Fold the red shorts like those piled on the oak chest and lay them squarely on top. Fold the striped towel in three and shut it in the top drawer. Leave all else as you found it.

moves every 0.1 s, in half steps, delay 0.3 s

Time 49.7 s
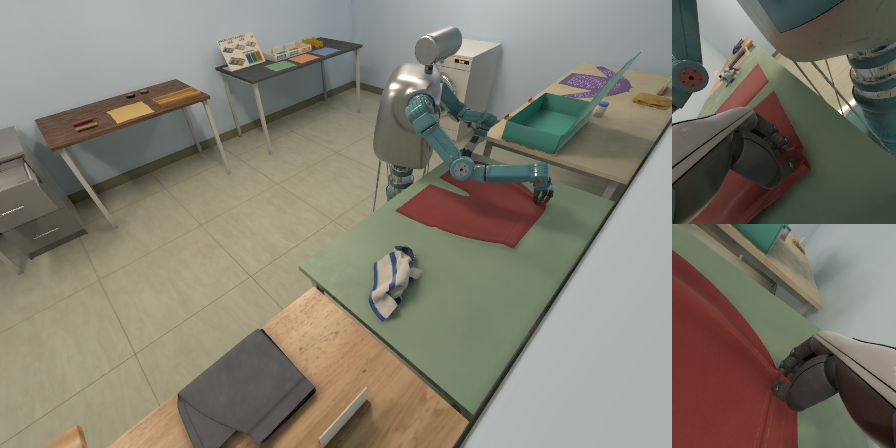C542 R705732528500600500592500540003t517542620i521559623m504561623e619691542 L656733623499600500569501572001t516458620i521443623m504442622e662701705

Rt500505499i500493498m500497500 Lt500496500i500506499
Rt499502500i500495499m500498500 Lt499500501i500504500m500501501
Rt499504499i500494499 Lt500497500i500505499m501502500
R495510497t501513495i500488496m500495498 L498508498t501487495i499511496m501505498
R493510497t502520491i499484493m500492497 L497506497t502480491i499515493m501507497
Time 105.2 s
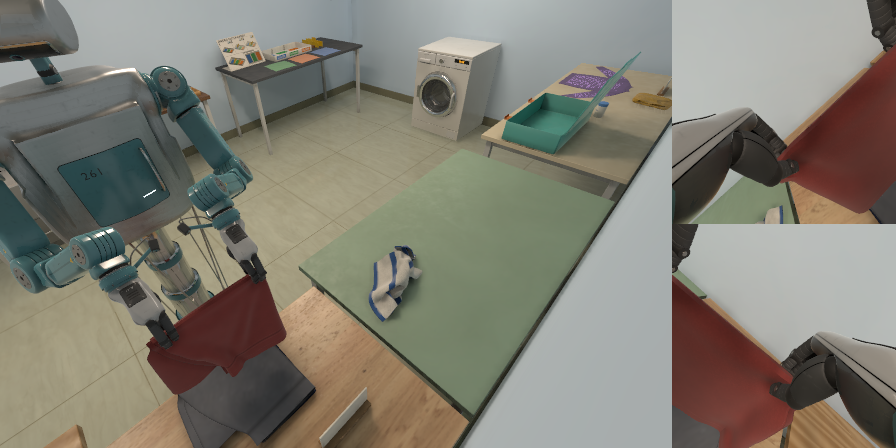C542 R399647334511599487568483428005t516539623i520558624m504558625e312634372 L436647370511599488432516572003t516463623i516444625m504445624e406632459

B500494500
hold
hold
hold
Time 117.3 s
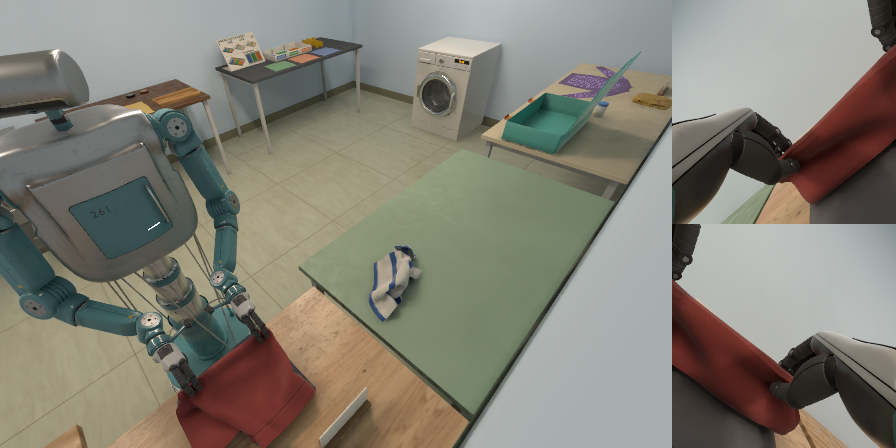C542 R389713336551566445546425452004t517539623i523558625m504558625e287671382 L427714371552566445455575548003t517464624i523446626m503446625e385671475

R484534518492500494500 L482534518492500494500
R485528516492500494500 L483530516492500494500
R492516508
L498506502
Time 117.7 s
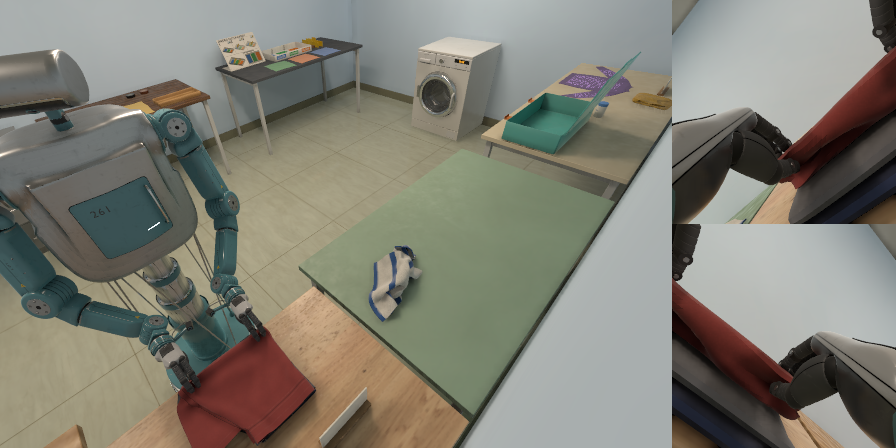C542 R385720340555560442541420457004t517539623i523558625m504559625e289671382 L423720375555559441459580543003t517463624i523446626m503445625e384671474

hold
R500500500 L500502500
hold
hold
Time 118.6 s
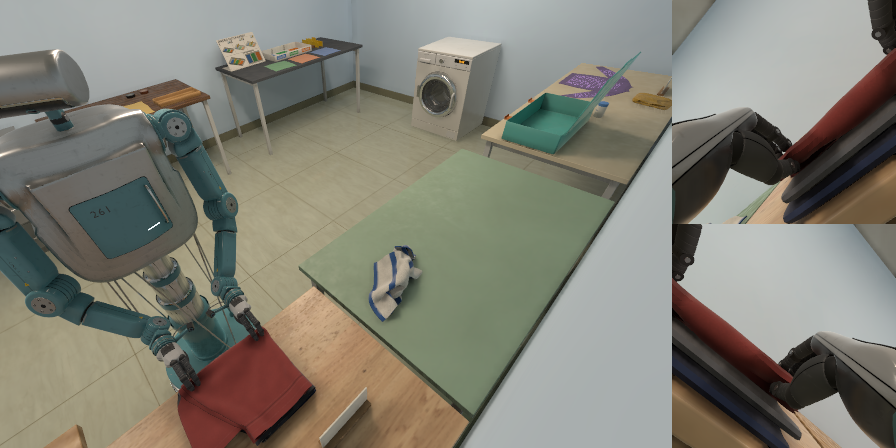C542 R384722342556558441540418458004t517539623i523558625m504559625e289671383 L421722377556557440461582541003t517464624i523445626m503445625e383671473

R502492500i497484493 L500496502
R502486500t500512495i498492497m500498498 L500490502t500483493i497510495m501502498
R502484500t499491500i499509500m500511500 L500486500t498506500i498490500m501488500
R502484498t499476502i500519501m500515500 L500484498t498522500i499481500m501476500
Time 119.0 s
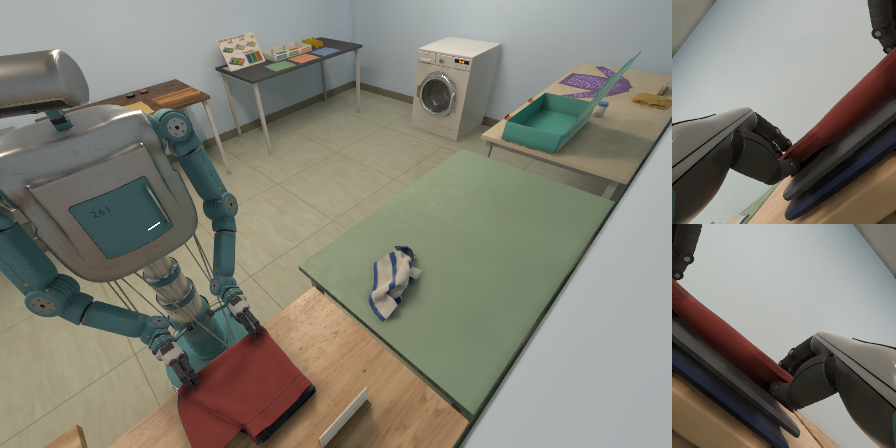C542 R384722342556558441540418458004t517540623i522558625m504559625e289671383 L421721377557557441461582542003t517464624i523445626m503445625e383671474

R500484498t499473501i499522500m500519500 L502484498t498525500i499476499m500478499
R500484498t499479501 L502484500t499521500i499481499m500485500
Rt500492500i500506500 Lt500508500i499491499
L500496500t500501500i500498500
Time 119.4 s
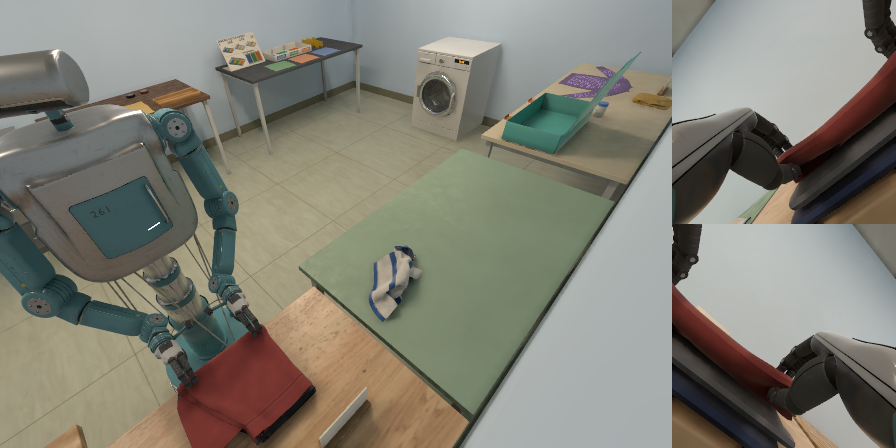C542 R384718342556558441540418458038t515521624i521575626m504573625e286672383 L421718377557558441461582542038t515480624i522428626m504425625e383672476

Rt500501500
hold
hold
hold
R486498518 L485498516
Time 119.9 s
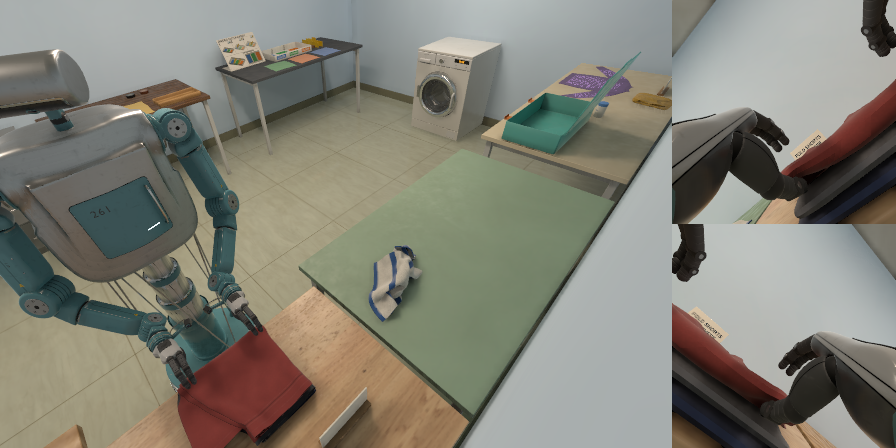C542 R384717342556558441540418458053t515513624i521581626m504581625e285672383 L421717377557557441461582542053t515487624i521420625m504419625e383672477

R469498534 L469498534
R458498542500502500500 L461496544
R460498542 L461496544498502500500
R462498541 L462498541
R462496539 L464496539
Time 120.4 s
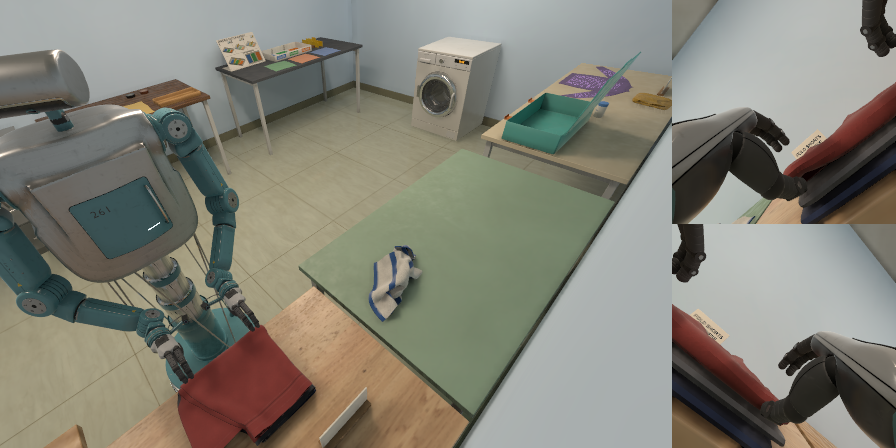C542 R378717348556558440540418458053t515513624i521581626m504581625e279673386 L416717383557558441460582542052t515487624i521420625m504419625e381672484

R465488537503500503500 L467486536503500503500
R469480536508500506500 L469478534508500506500
R469474534508500508500 L471476533508500508500
R469474534508500506500 L470474531508500508500
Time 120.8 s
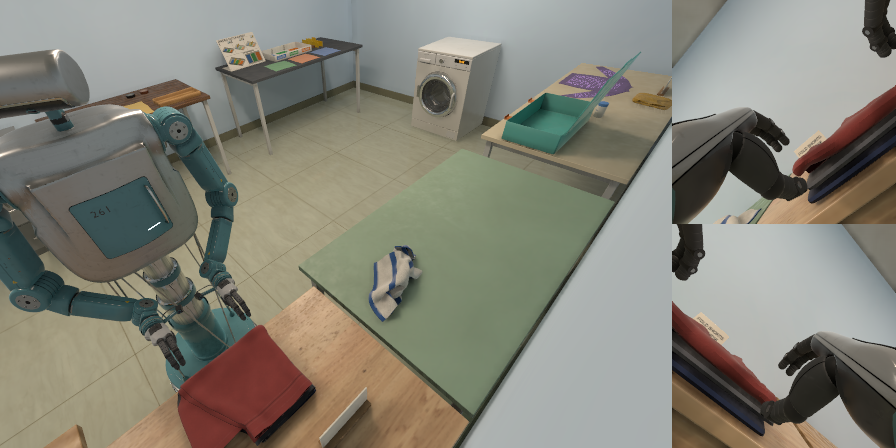C542 R371715356555559441540419457053t515513624i521581626m504581625e270673390 L408715391555559441460581543052t515487624i521420625m504419625e378672494

R468474532508500506500 L471474533508500506500
R470474531508500508500 L471474533508500506500
R470476531508500508500 L469476534508500508500
R472478531508500506500 L472476529508500506500
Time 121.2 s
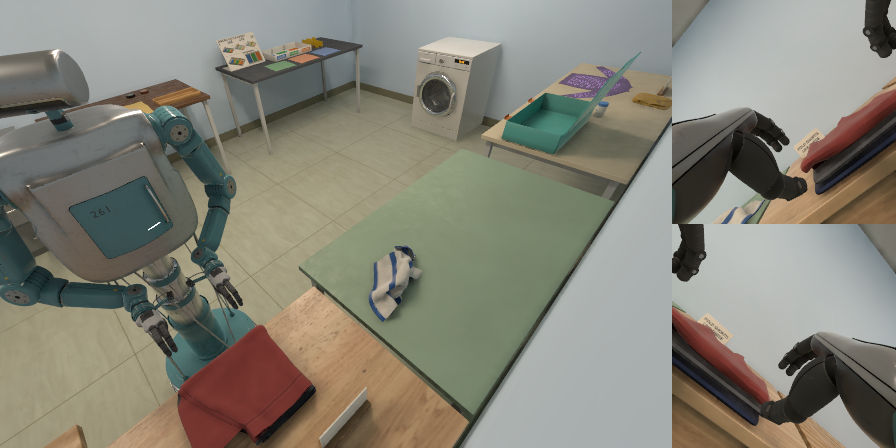C542 R364710364552566445545425452053t515513624i521581626m504581625e260671395 L401710399551566445455576548052t515487624i521420625m504419625e374670505

R482486518 L484484518505500503500
R495494505
hold
R502500500500500500500
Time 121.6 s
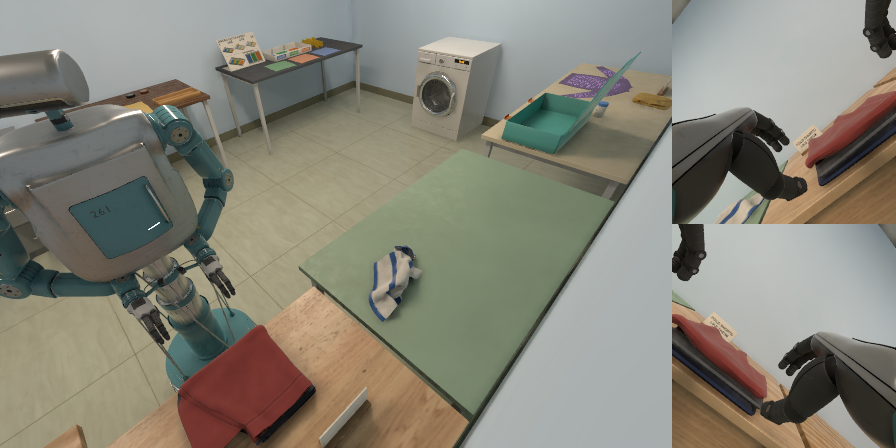C542 R358706370548571448548429448053t515513624i521581626m504581625e253669399 L396705405548571448452571552052t515487624i521420625m504419625e371667512

R502500498500500502500t500503500i500497500m500498500 L502500498500500502500t500497500i500503500m500503500
R516498480505500505500t500509500i500492500m500492500 L518498482505498505500t500491500i500508500m500509500
R534494460510500510500t500512500i500488500m500488500 L537494463510498510500t500488500i500512500m500512500
R542492450513500511500t500511500i500487500m500488500 L547492453513500511500t500489500i500512500m500512500
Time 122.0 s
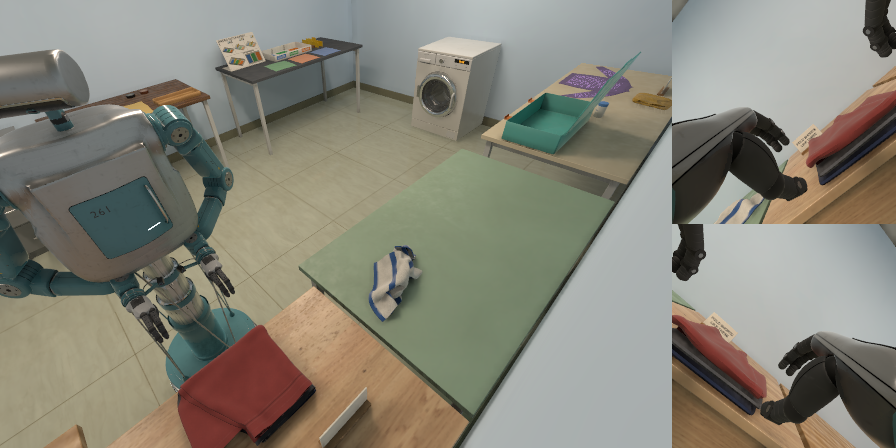C542 R358706370548571449549430448052t515513624i521580626m504580625e253669399 L396705405548571448451570552051t515486624i521420625m504420625e371668512

R542490450513500511500t500510500i500487500m500488500 L547492453511500512500t500490500i500512500m500512500
R538490450513498511500t500510500i500488500m500488500 L545492453511500512500t500490500i500512500m500512500
R538490452513498511500t500510500i500493500m500495500 L545492453513500511500t500490500i500505500m500506500
R540492450513500511500t500503500i500496500m500495500 L545492453513500513500t500497500i500505500m500504500
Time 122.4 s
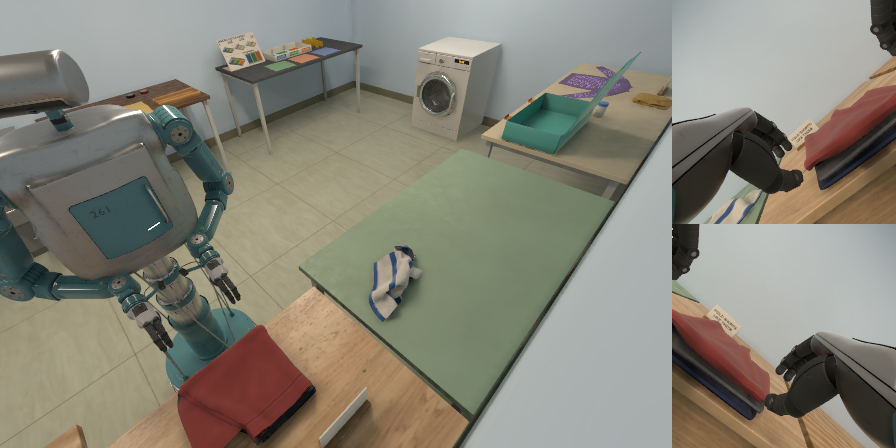C542 R366704360542579455554438442025t515526624i521565626m504566625e260671396 L405704396543578455446562557025t515474624i521434625m504434626e374670504

R540496452513500513500t500504500 L545496455513500513500t500496500
R537510457516500515500t500503499i500496499 L540512460515500513500t500497499i500504499m500503499
R534528462516500515500t500502500i500499500 L533528464516500515500t500498500i500501500m500501500
R533536464516500515500t500501500 L530536469516500517500t500499500
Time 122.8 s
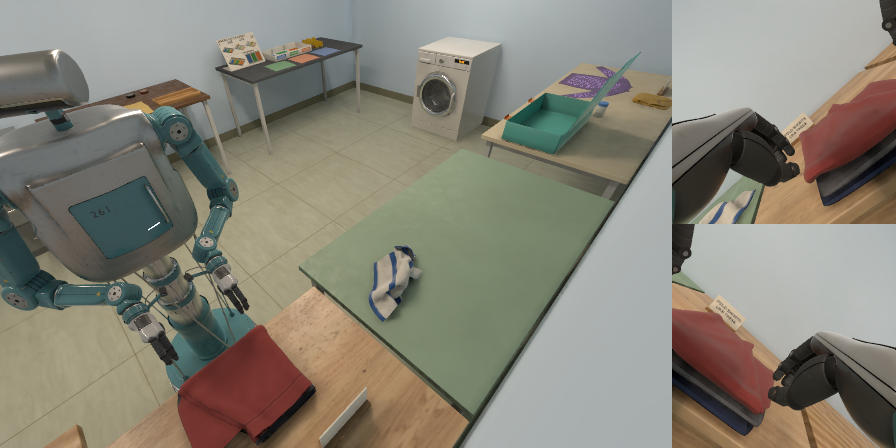C542 R374703350535586463559449437010t515534625i521558626m504559625e269672388 L414703386535586463441551562010t515466624i521442626m504442626e381671493

R529536467516500515500 L528534471516500515500e537492453
R520522479510500510500i500501500 L518520482510500510500
R506506492505500503500
hold
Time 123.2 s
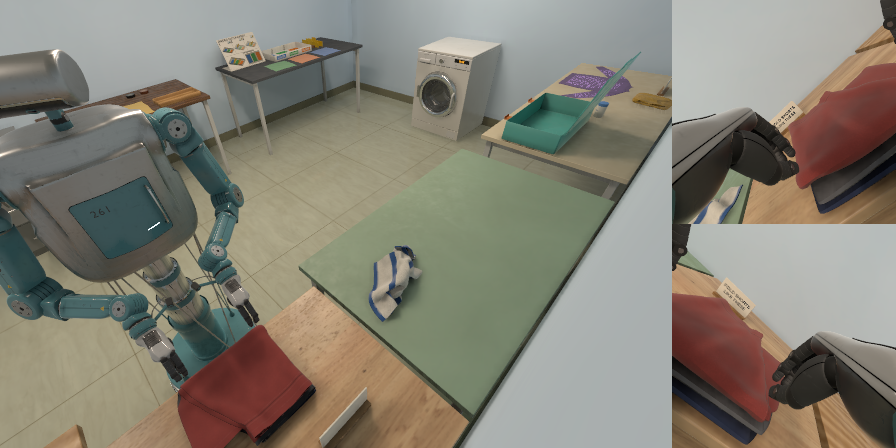C542 R381710342524593473564464432006t515536624i521557626m504558625e280672380 L420711379525593474436536567006t515464624i521443626m504443626e388670482

hold
R500502500
R500506500 L502506500
R500510500 L500510500
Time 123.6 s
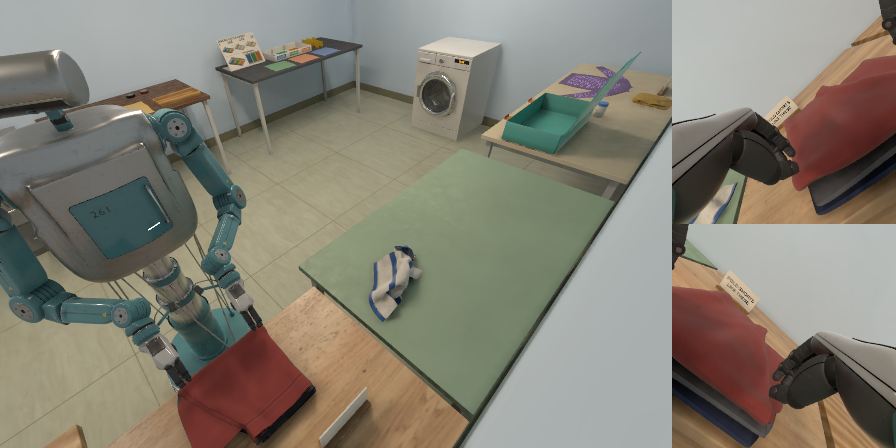C542 R381711342523594475565466432007t515536624i521557626m504558625e282671379 L421711379524594475435534568006t515464624i521443626m504443626e390670481

R500512500 L498512500
R500512500 L500512500
R500512500 L500512500
R500512500 L500512500
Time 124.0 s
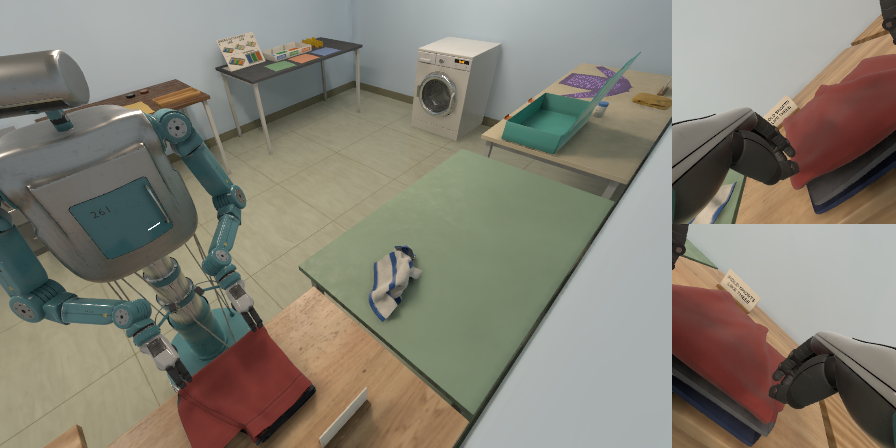C542 R382713341523594475565466432007t515536624i521558626m504558625e282671380 L421713379524594475435534568006t515464624i521443626m504443626e389670481

R500512500e501498496 L500512500
R500512500 L500512500
R500510500 L500512500
R500512500 L500512500
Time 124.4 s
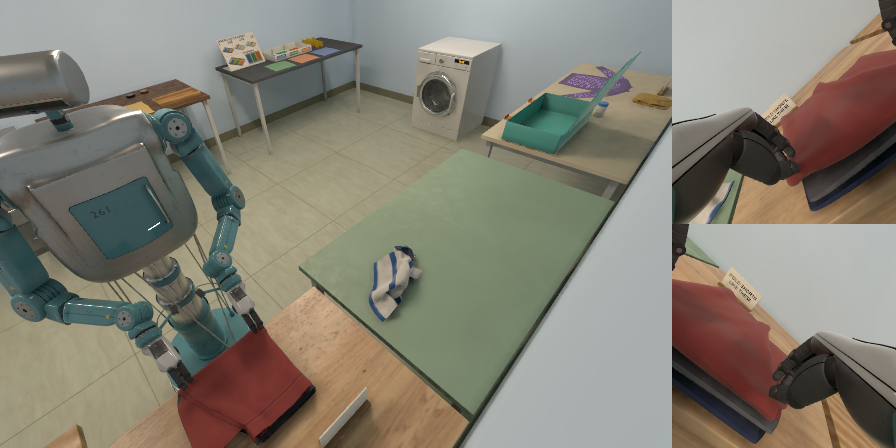C542 R382716342523594475565466432007t515536624i521558626m504558625e282671380 L421716379524594475435534568006t515464624i521443626m504443626e389670480

R500512500 L500510502
R500512500 L500512502
R500512500 L500512500
R500512500 L500512500
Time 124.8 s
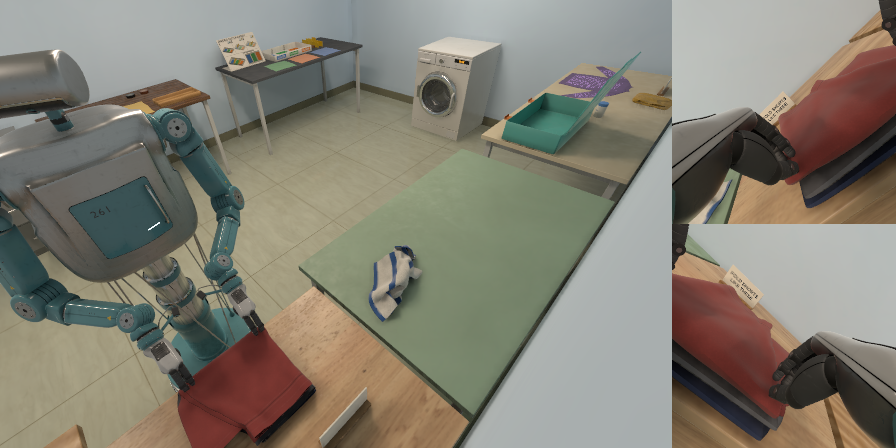C542 R382718341523594475565466432007t515536624i521558626m504558625e282671380 L421718379524594475435534568006t515464624i521443626m504443626e388671480

R500510500 L500512500
R500512500 L500512500
R500512500 L500512500
R500512500 L500512500
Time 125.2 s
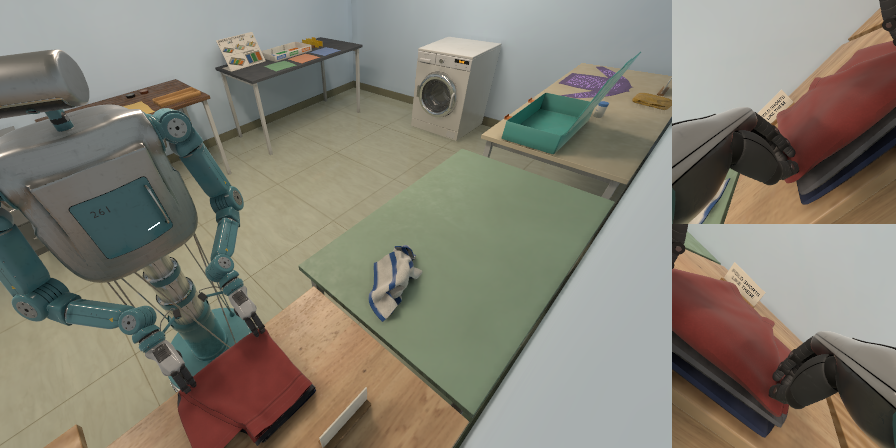C542 R382720341523594475565466432007t515536624i521558626m504558625e283671381 L421721379524594475435534568006t515464624i521443626m504443626e387671480

R500514500 L500514502m500500499
R500498498 L502500500
R502496498 L502498500i500500499
Lt500502501
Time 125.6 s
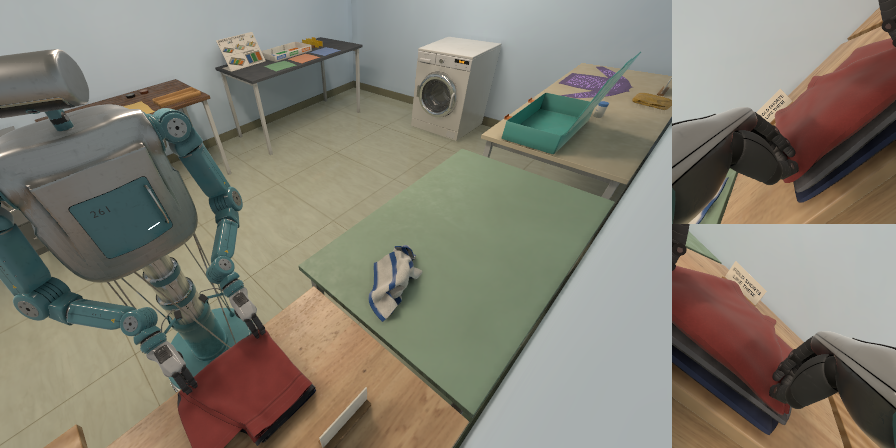C542 R382722342524594475565466432006t515537624i521558626m504558625e283671381 L421722379524594475435535568005t515463624i521442626m504443625e386671479

Rt500498501
hold
Lm500499501
R500494498t500495500i500503500m500503500 L500494502t500506500i500496500m500495501
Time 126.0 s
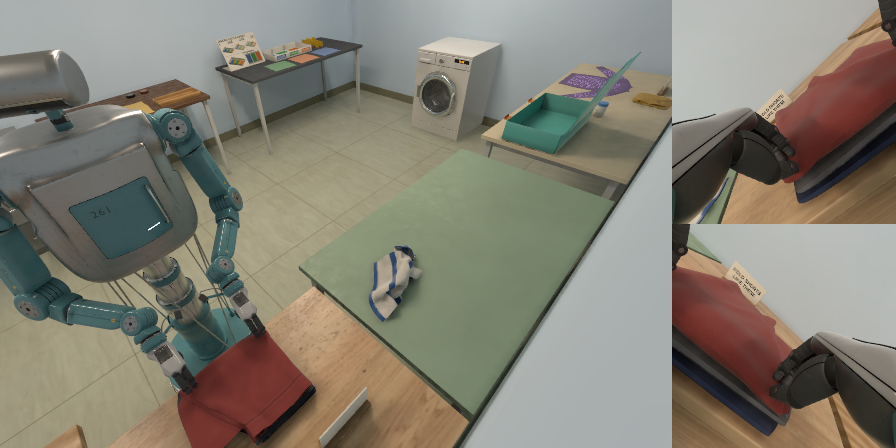C542 R382721342523594475565466432006t515536624i521558626m504558625e283672381 L421721379524594475435534568006t515464625i521442625m504443625e387671479

R496470501500500502500t500489500i500509500m500509500 L499470504502500502500t500513500i499489500m500488501
R495446503503500503500t500482499i500514500m500513500 L499446504503500503500t500520499i499483500m500482500
R495436503503500503500t500483499i500515500m500513500 L498434502503500503500t500517499i500485500
R492434502505500503500t500490500m500511500 L497434507505500503500t500509500
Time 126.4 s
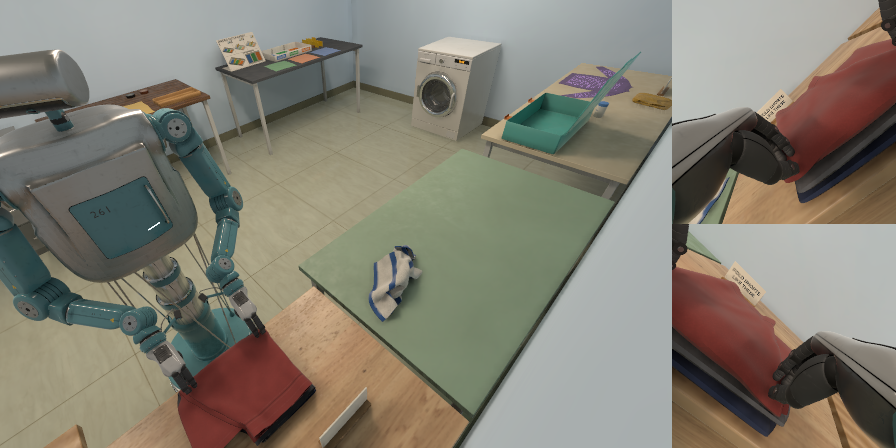C542 R381719341523594476565467431014t515532625i521561626m504561625e283671381 L421719379523594476435533568015t515469625i521438625m504438625e387671480

R487430507508500506500t500497500 L502430518507500505500t500502500
R482424512508500508500e497492478 L504424528508500508500e536486516
R480422513508500508500e501492477 L506422534508500510500
R480422513508500508500e508494480 L504422534510500508500
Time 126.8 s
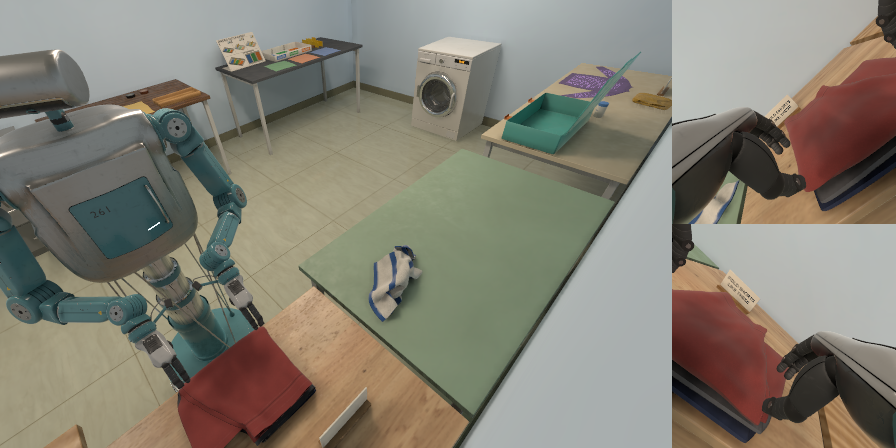C542 R379704343520596479566471430044t515517624i521575626m504575625e281671378 L421704381521596479434529569045t515484624i521424625m504424625e391669482

R478424513508500510500e516494482 L503422532510500508500
R480432513508500508500 L504432526508500508500
R490460508505500505500 L504462516
L501488506502500502500
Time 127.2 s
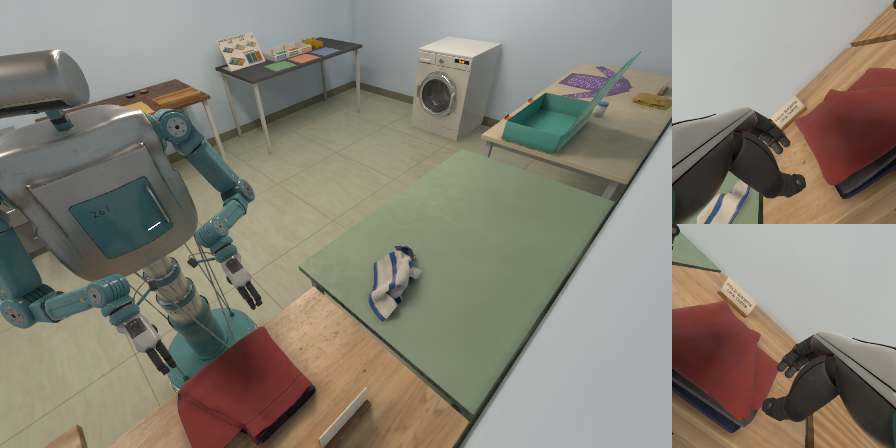C542 R375688346514598485567480429044t515517624i521576626m504576625e282669373 L421688389514598485433521571044t515483624i521423625m504424625e399666484

L500498500
hold
B499501500
B496507500
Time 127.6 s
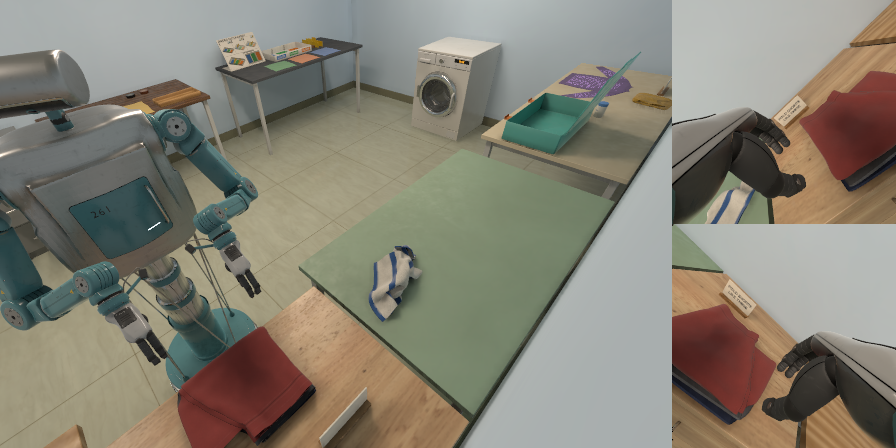C542 R373683347512599487568483429044t515517624i521576626m504576625e283669372 L422683391512598487432517571044t515483624i521423625m504424625e401665483

B490516499
B483525499
B477534499
B473542499
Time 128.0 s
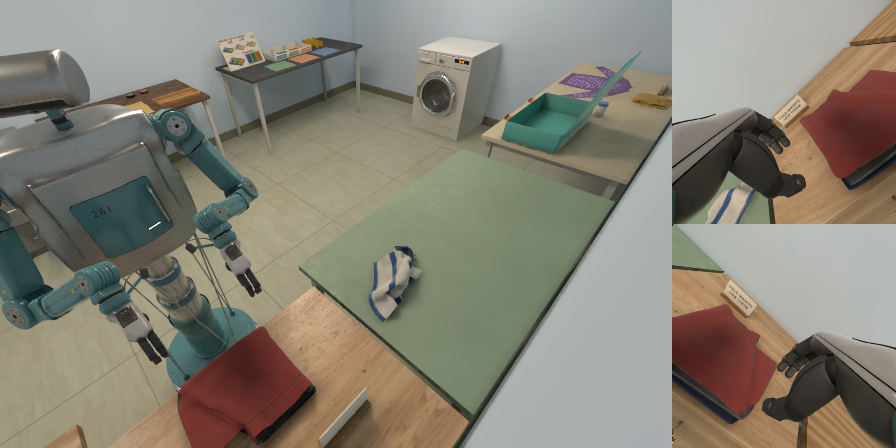C542 R374683350512599488568483429044t515517624i521576626m504576625e284669376 L422683394512599488432517572044t515483624i521423625m504424625e402665487

B470547498
B467551498
B465553498
B465553498
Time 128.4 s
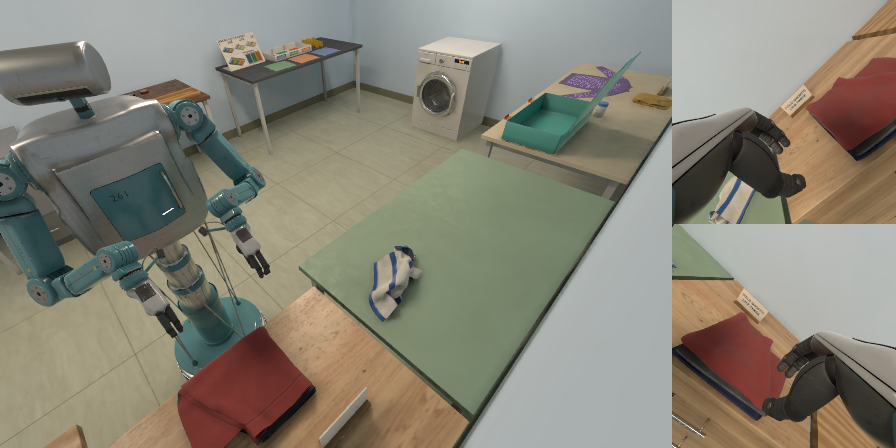C542 R378683371512599487568483428044t515517624i521576626m504576625e289669397 L427683414512598488433517572044t515483624i521423625m504424625e407665507

B467552498
B469548498
B472543498
B476536499
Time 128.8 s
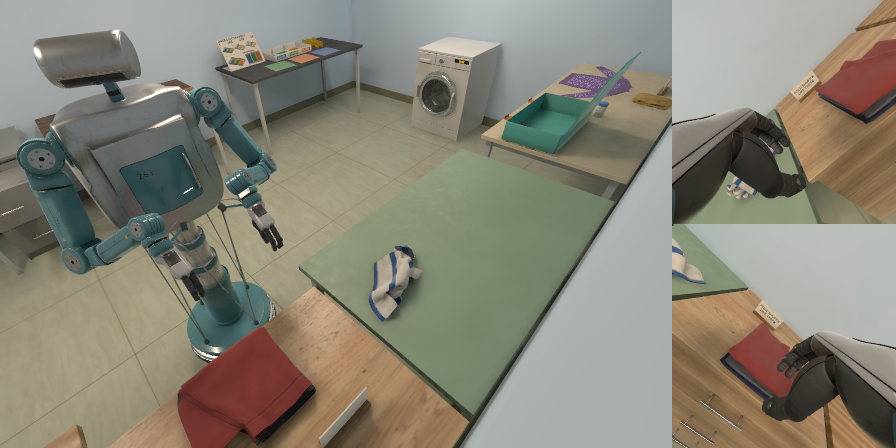C542 R385683398512598487567483428044t515517624i521576626m504576625e295669424 L434683442512598487433517572044t515483624i521423625m504424625e414665534

B482528499
B488519499
B494509500
hold
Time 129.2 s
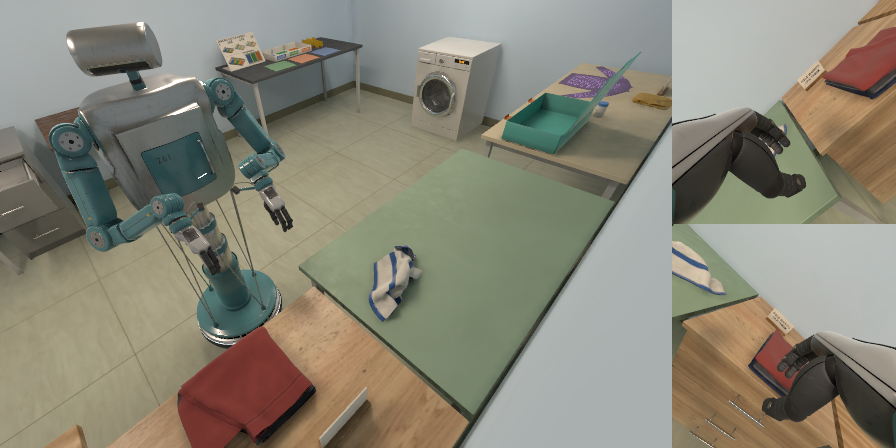C542 R389683418511598487567483428044t515517624i521576626m504576625e300669444 L438683461512598487433518572044t515483624i521423625m504424625e419665553

hold
hold
hold
hold
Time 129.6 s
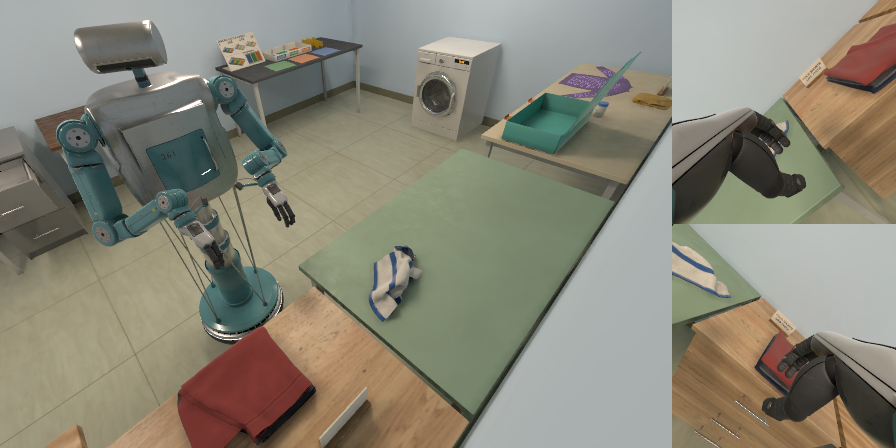C542 R389683419511599487567483428044t515517624i521576626m504576625e300669446 L439683463512598487433517572044t515483624i521423625m504424625e420665555

hold
hold
hold
R500502498498500498500 L500498502t500501500m500499500
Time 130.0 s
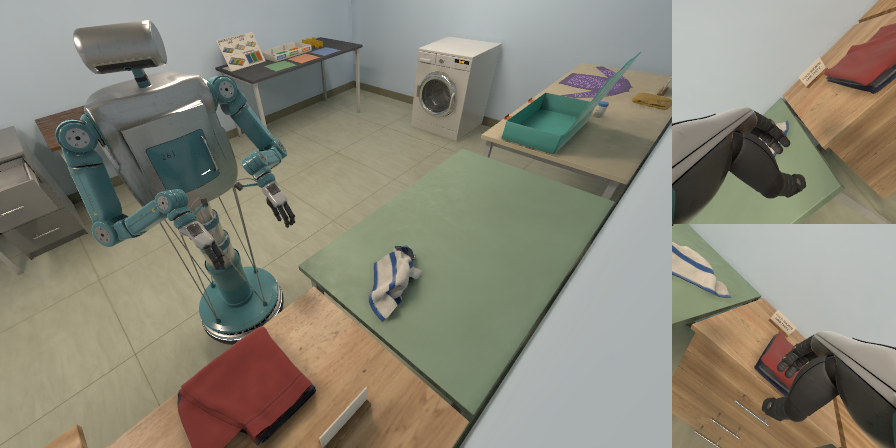C542 R390683420511599487567483428044t515517624i521576626m504576625e300669446 L439683463512598487433517572044t515483624i521423625m504424625e420665555

R491516486490500490500 L506490507498500498500i500499500
R483530471480500482500 L511480514495500495500m500499500
R478534466474500477500 L514474517495500495500
R478536466474500475500 L516472517495500495500
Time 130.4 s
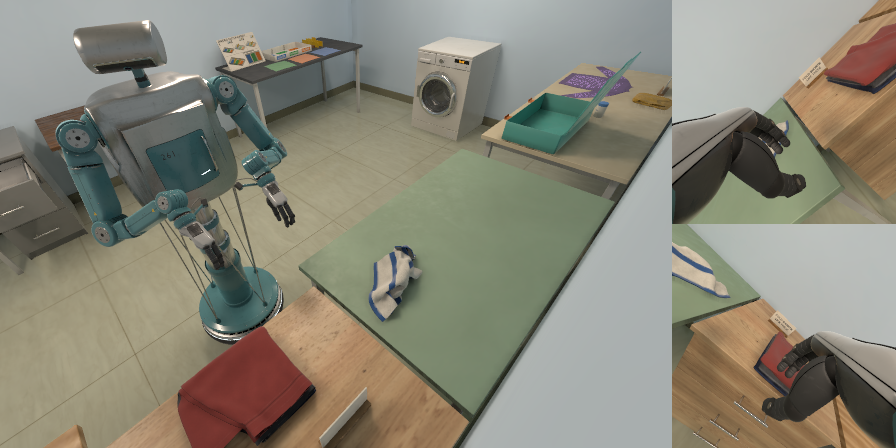C542 R389684418514598484566479428044t515517624i521576626m504576625e298669447 L439682463512598487433518572045t515483624i521423625m504423625e420665556

R478538466474500475500 L516474517495500495500
R478538466474502475500 L514476517494500493500
R480536466474502475500 L514474517492500494500
R480536468474500477500 L514474517495500495500
